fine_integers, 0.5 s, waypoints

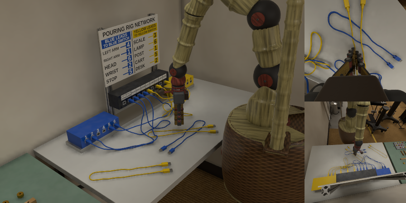R 445 -91 51, 0 0 -100, -40 91 0, 0. Base. Camera -66 1212 864, 40 -80 -44, -90 -42 -6
44531,-9114,5073,6483,-30721,13,0,0,0,0

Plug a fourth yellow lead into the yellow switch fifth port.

44354,-9130,4508,6480,-30705,8,1200,0,3,0
